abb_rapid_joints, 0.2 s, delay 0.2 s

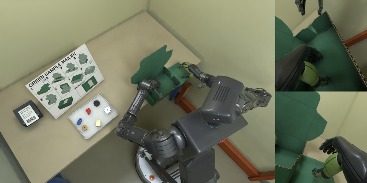R joints -18 61 -14 123 -24 -18 92, 434 -256 89, 53 35 -77, 82 3 58, 60, tips 15 9 125, 21 84 125, 4 84 126, -13 85 121, -27 87 109. L joints 35 19 -54 98 49 -67 -15, 425 -28 17, 2 0 -100, -35 94 -1, 58, tips 14 -10 124, 21 -83 125, 4 -83 125, -12 -84 121, -28 -86 109. Torso joints 439. Base. Camera -31 475 1280, 35 -28 -89, -48 -87 8
T_ROB_R: MoveAbsJ [-18.2,61.2,-14.5,122.7,-23.9,-18.1,92.0], vmax, fine, tool0;
T_ROB_R: g_MoveTo 60.3;
T_ROB_R: Set_thumb [15.0,8.7,124.6];
T_ROB_R: Set_index [20.9,84.0,125.4];
T_ROB_R: Set_middle [3.9,84.1,125.5];
T_ROB_R: Set_ring [-12.7,85.1,121.1];
T_ROB_R: Set_little [-27.2,87.2,109.5];
T_ROB_L: MoveAbsJ [35.5,18.9,-53.6,98.1,48.6,-67.2,-14.9], vmax, fine, tool0;
T_ROB_L: g_MoveTo 58.1;
T_ROB_L: Set_thumb [14.5,-10.4,124.0];
T_ROB_L: Set_index [20.8,-83.4,125.3];
T_ROB_L: Set_middle [3.8,-83.5,125.3];
T_ROB_L: Set_ring [-12.4,-83.7,121.5];
T_ROB_L: Set_little [-27.9,-86.2,109.2];
Set_torso [439.5];
Set_base [0.0,0.0,0.0];

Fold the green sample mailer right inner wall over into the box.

T_ROB_R: MoveAbsJ [-24.3,55.9,-9.0,128.7,-23.0,-31.6,97.7], vmax, fine, tool0;
T_ROB_R: Set_thumb [14.9,9.0,124.6];
T_ROB_R: Set_index [20.8,83.7,125.3];
T_ROB_R: Set_middle [3.9,83.9,125.5];
T_ROB_R: Set_ring [-12.7,85.2,121.2];
T_ROB_R: Set_little [-27.1,87.2,109.5];
T_ROB_L: MoveAbsJ [34.5,19.3,-54.0,96.9,48.4,-66.3,-15.7], vmax, fine, tool0;
T_ROB_L: g_MoveTo 64.3;
T_ROB_L: Set_thumb [15.4,-5.4,125.0];
T_ROB_L: Set_index [21.0,-84.7,125.4];
T_ROB_L: Set_middle [3.0,-85.2,126.3];
T_ROB_L: Set_ring [-12.3,-83.6,121.5];
Set_base [0.0,-0.1,0.0];
